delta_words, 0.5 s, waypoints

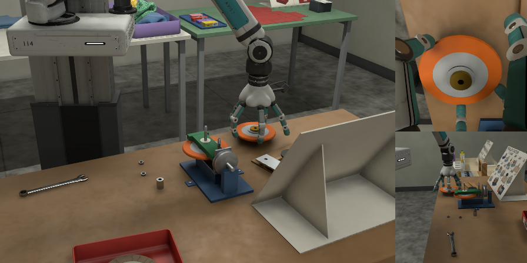R 178 629 1277, 0 100 0, -49 0 -87, 117, tips 0 -68 147, 90 -30 145, 38 53 146, -39 53 147, -94 -30 144. Camera 664, 0 45 89, 100 -1 0

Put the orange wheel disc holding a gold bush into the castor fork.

R left 5 up 126 near 8 cw 2 close 15t500519499i500500500m490485499r510487499l500500500
